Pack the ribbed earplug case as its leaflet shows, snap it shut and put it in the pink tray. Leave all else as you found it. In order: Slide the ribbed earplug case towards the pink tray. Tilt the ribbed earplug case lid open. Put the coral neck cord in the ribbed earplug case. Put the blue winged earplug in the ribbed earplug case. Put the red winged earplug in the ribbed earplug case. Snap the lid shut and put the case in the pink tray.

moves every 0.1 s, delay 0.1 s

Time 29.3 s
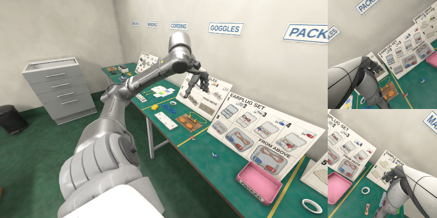C536 R627588283500600500582500557104t509490633i525612635m507613635r489613631e634543187 L535570385500600500418500443104t509510633i525388635m506387635r489387631e441572374 E556535

hold
hold
hold
hold
hold
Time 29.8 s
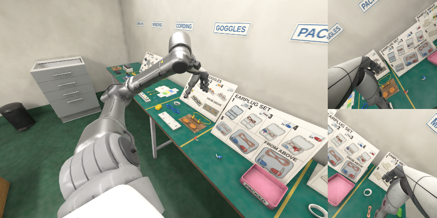C536 R627589283500600500582500557104t509490633i525612635m507613635r489613631e634543186 L535570385500600500418500443104t509510633i525388635m506387635r489387631e442572374 E556535

hold
R500499498
hold
hold
hold
E489502
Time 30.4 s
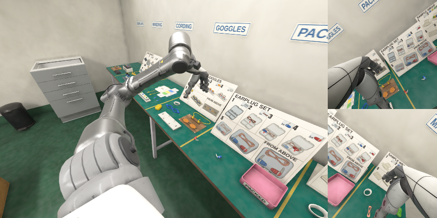C536 R627588283500600500582500557104t509490633i525612635m507613635r489613631e634543186 L535570385500600500418500443104t509510633i525388635m506387635r489387631e442572374 E556535

E464505
E430510
E398514
E376518
E368519
